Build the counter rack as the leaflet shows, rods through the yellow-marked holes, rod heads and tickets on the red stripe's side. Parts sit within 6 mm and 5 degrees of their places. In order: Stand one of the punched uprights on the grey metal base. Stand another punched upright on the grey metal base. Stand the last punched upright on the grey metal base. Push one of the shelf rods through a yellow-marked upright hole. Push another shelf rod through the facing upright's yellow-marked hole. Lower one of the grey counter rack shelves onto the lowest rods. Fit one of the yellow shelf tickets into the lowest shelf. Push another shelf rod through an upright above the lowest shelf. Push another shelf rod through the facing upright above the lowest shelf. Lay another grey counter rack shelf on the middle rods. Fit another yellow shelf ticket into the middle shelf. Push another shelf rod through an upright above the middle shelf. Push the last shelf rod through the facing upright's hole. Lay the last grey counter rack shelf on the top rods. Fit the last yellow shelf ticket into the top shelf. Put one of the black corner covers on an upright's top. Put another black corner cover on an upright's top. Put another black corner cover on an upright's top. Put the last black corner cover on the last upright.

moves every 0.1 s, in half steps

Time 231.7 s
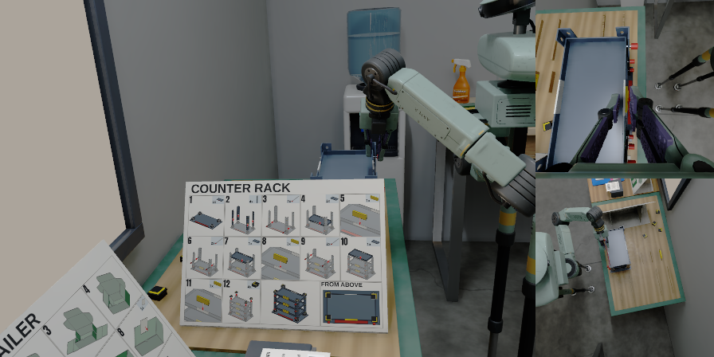C520 R558594543503587550598506483019e615595470

hold
hold
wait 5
R502500499
hold
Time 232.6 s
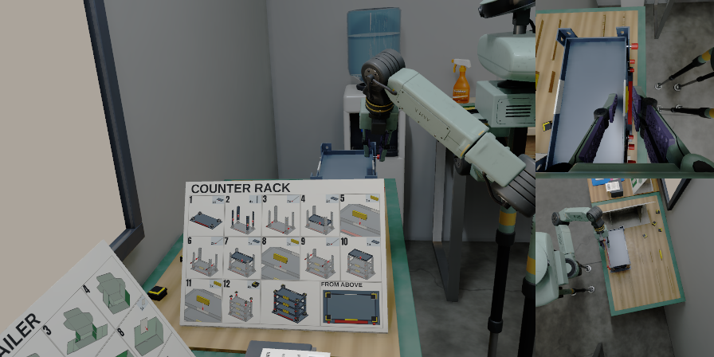C520 R558595543503587550598506484024e615595470

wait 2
R498500501
R490498502499500498500
R473496502499502496500
R455492505
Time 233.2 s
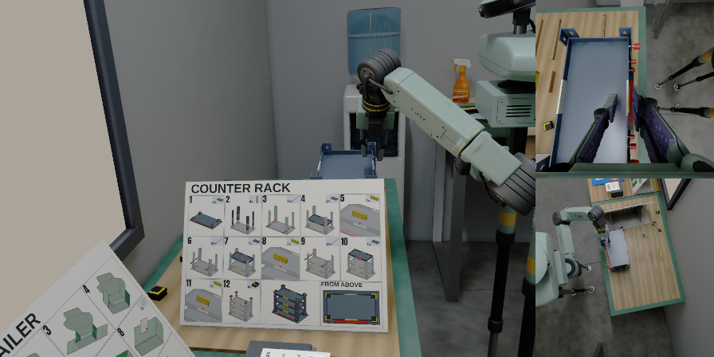C520 R555594543504587549598505483024e612594471

R439490509497502497500e447468519
R422490516494504496500e431460528
R410490523491504495500e417454540
R400488529490502496500e410454549
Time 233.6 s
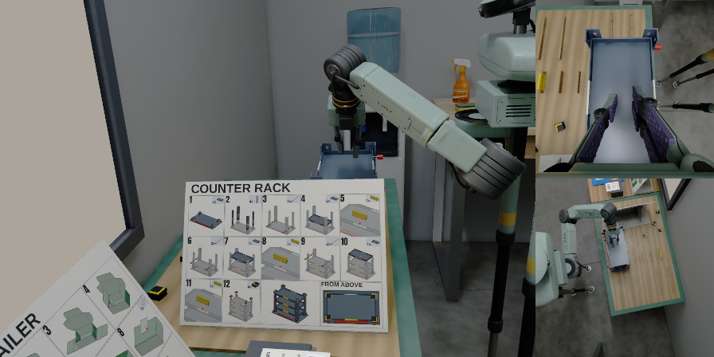C520 R542592546508588547598501480024e597586477

R396486535488502498500e408450561
R395486540485502500500e414448569
R399486545484500502500e419448578
R403482549484500504500e426450584
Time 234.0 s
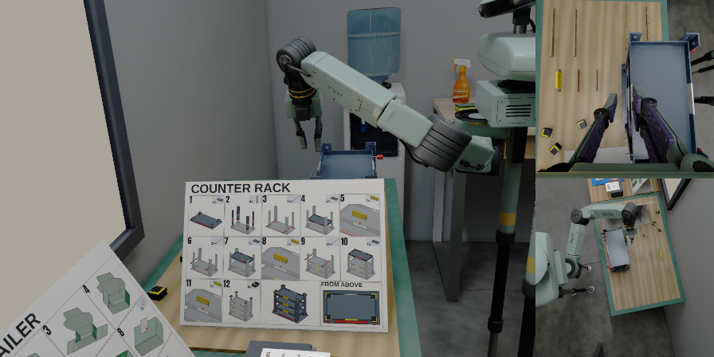C520 R517589555512592537598496479024e577575492

R416478549483498507500e439452585
R426472547484498509500e451454582
R440470544486498508500e460458578
R453472538488498509500e472466565
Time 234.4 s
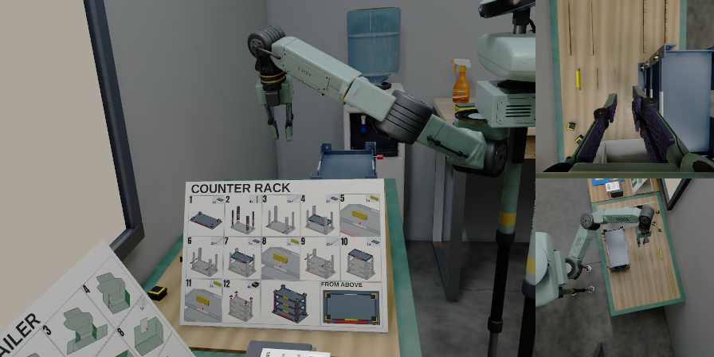C520 R500583565509596526598496480024e565566510

R463476532490498508500e481472555
R475480523492498507500
R484486515
R494494507
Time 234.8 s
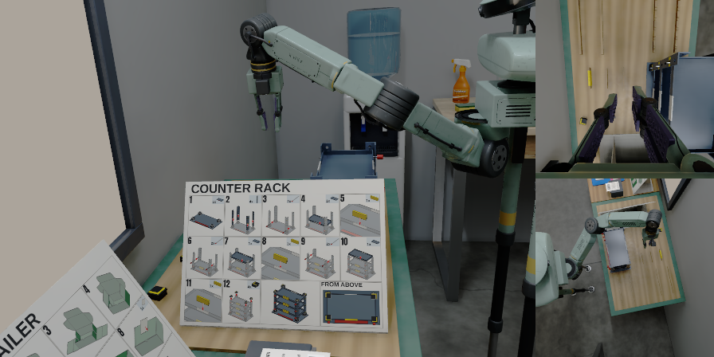C520 R494579570505598521598499481024e562561520

hold
hold
hold
R498502501
R491512504501500497500
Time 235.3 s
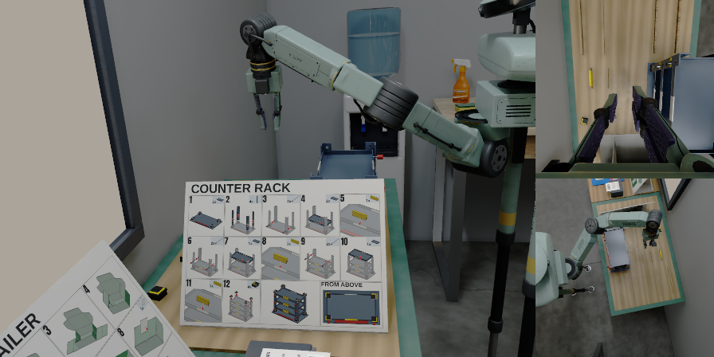C520 R494579571504598521598500481024e562561520

R479530513502500495500e488508513
R467550520504500494500e482512520
R458568525508502493500e476520525
R449584529507500491500e469526536
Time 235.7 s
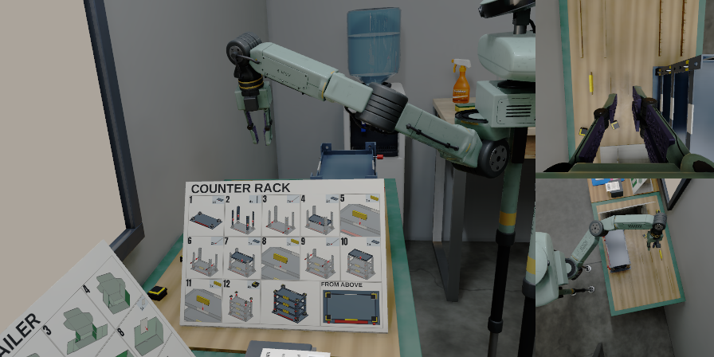C520 R486591575510596525598495480024e558564524

R444596531507500491500e466530544
R442604532506498493500e465534546
R441610530e466536548
R439610526e468536556
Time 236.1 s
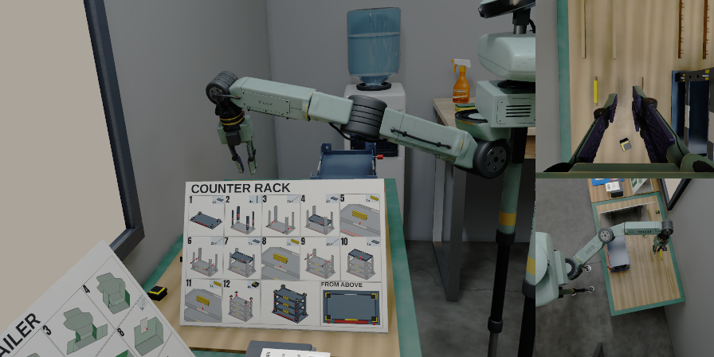C520 R474614582515595528598490481024e550572535

R440604522498498505500e473534556
R444592516495498509500e478532552
R451576511494498511500e482526546
R456562509494500511500e487524542
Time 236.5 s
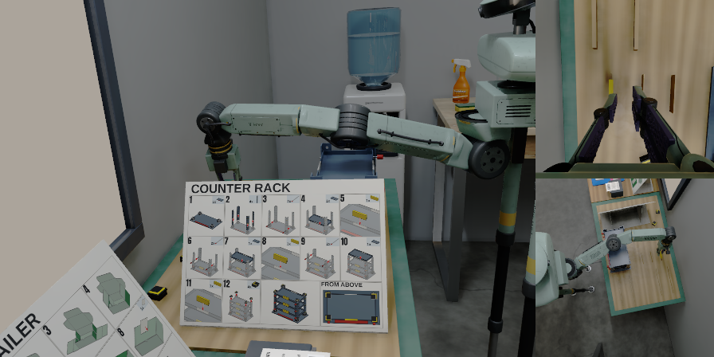C520 R462633585510596524598495482024e544580548

R462548507494502511500e491520538
R472534505494500511500e494512524
R480520504495500509500e497508514
R490508502e499502507
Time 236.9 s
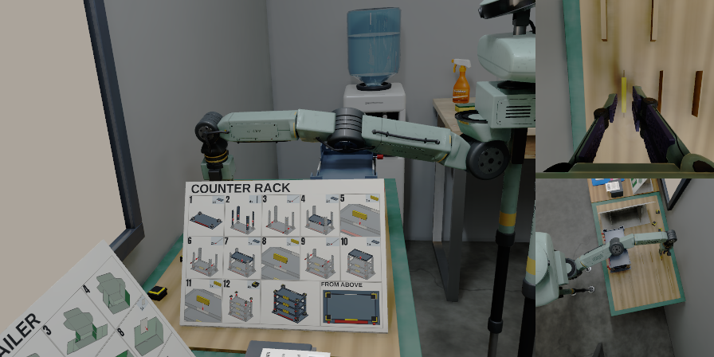C520 R457640586504598521598500481024e542584554

hold
hold
hold
hold
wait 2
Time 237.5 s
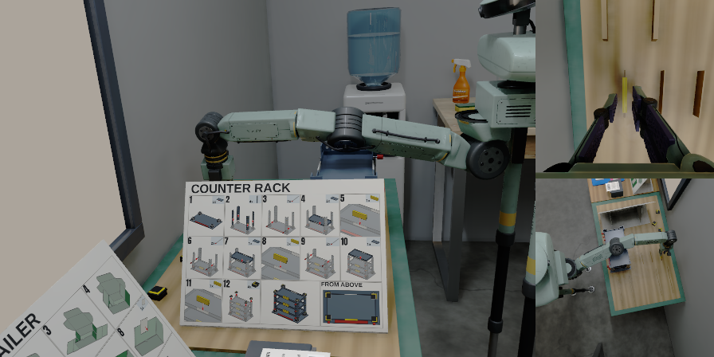C520 R456640586504598521598500481024e542583554

R500516500500500500495
R500530500e497514486
R500536500e495518483
R500532500e496518484
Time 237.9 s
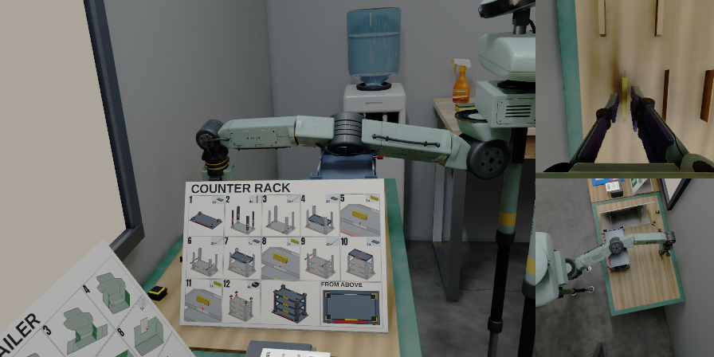C520 R456645586504598521598500481019e542586552

R500524500
R500518500
R500512500
R500508500
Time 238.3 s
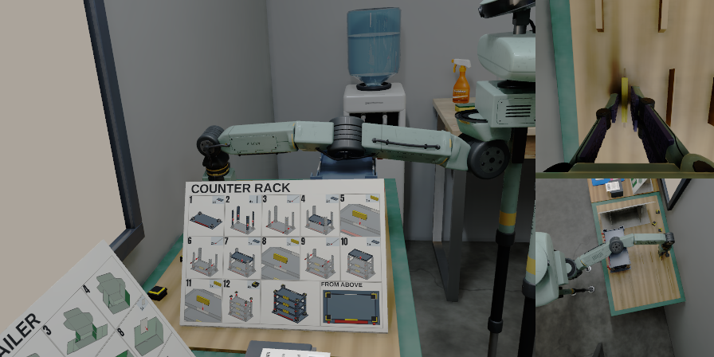C520 R456649586504598521598500481019e542588551

hold
hold
R500500500500500500481
hold
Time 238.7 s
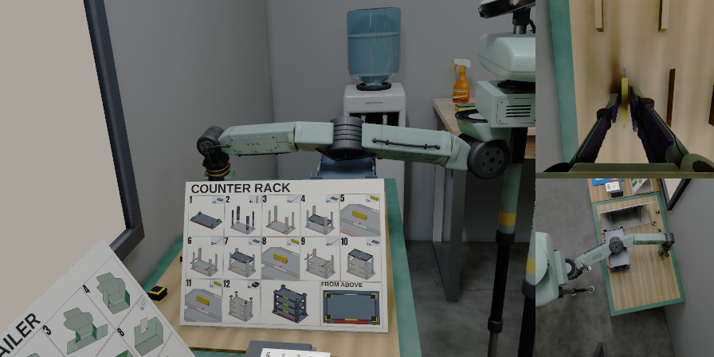C520 R457650586504598520598500481018e542588551

hold
hold
hold
hold
